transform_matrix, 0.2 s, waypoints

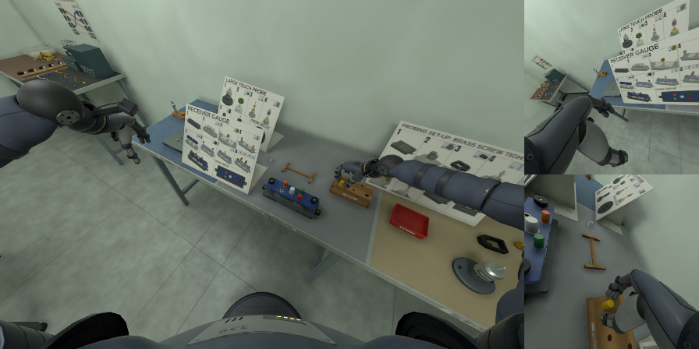R 588 -348 83, 0 0 -100, 92 39 0, 29, tips 15 25 125, 24 69 126, 6 69 125, -10 40 66, -21 39 59. L 518 359 333, 0 0 -100, -99 -17 0, 73, tips 15 -3 125, 24 -91 126, 6 -91 126, -10 -40 66, -21 -39 59. Base. Head 0 50. Camera 127 0 679, 64 0 -77, 0 -100 0
right matrix: -0.395 0.919 0.000 0.588 0.919 0.395 -0.004 -0.348 -0.004 -0.001 -1.000 0.083; gripper: 0.029; thumb: 0.015 0.025 0.125; index: 0.024 0.069 0.126; middle: 0.006 0.069 0.125; ring: -0.010 0.040 0.066; little: -0.021 0.039 0.059
left matrix: 0.171 -0.985 0.000 0.518 -0.985 -0.171 -0.005 0.359 0.005 0.001 -1.000 0.333; gripper: 0.073; thumb: 0.015 -0.003 0.125; index: 0.024 -0.091 0.126; middle: 0.006 -0.091 0.126; ring: -0.010 -0.040 0.066; little: -0.021 -0.039 0.059
base: 0.000 0.000 0.000
head: -0.001 0.871

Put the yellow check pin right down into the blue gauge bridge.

right matrix: -0.395 0.919 0.001 0.588 0.919 0.395 -0.005 -0.348 -0.005 -0.001 -1.000 0.081; ring: -0.010 0.040 0.065
left matrix: 0.171 -0.985 0.000 0.518 -0.985 -0.171 -0.005 0.360 0.005 0.001 -1.000 0.333; index: 0.024 -0.092 0.126; middle: 0.006 -0.092 0.126
